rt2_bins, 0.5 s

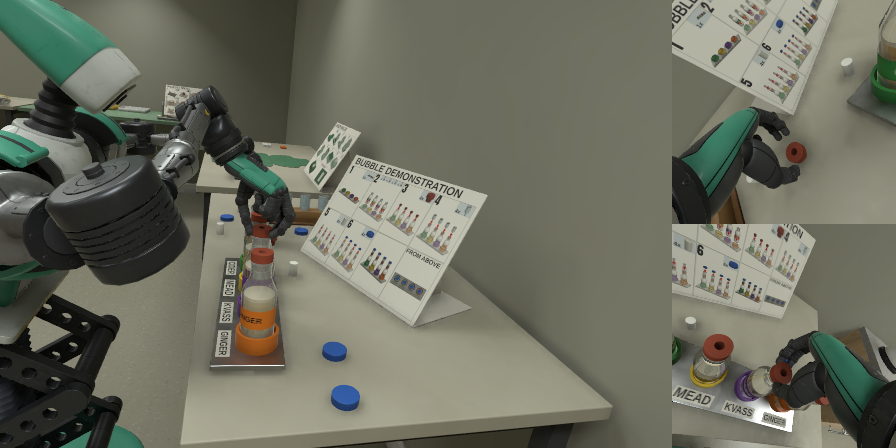R 458 -107 978, 0 0 -100, 98 -17 0, 24, tips 14 27 124, 25 66 125, 6 66 124, -10 43 56, -22 42 51. L 523 282 856, 0 0 -100, -94 34 0, 49, tips 15 -15 124, 24 -78 125, 6 -79 125, -10 -40 66, -21 -39 59. Base. Camera 385 -835 1231, 26 92 -30, 96 -24 12

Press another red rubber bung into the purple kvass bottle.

0 128 128 124 128 128 128 181 124 98 141 131 144 133 128 142 133 128 128 128 128 128 128 128 126 110 128 128 128 161 128 122 128 128 134 128 128 134 128 128 128 128 128 128 128 128 128 128
